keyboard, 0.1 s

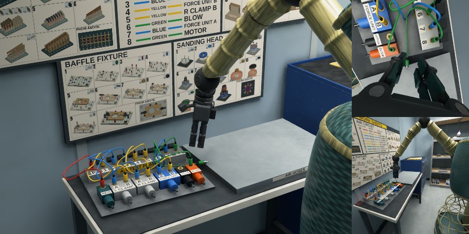R 61 812 1619, -14 99 1, 9 1 100, 31. Base. Camera 931, -1 41 91, 100 2 0

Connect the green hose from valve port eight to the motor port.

> f5 s3 e1 l2
